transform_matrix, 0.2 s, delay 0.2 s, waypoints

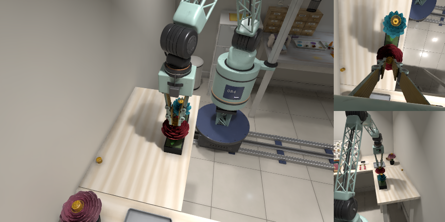R 733 -303 197, 0 0 -100, -2 100 0, 24. Base. Camera 1278 -208 788, -69 -17 -70, -23 97 0
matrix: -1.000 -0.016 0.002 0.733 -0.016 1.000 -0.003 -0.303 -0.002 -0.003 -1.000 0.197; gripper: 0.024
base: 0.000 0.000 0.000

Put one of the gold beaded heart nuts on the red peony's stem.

matrix: -1.000 -0.028 0.006 0.732 -0.028 1.000 0.000 -0.303 -0.006 -0.001 -1.000 0.197; gripper: 0.033
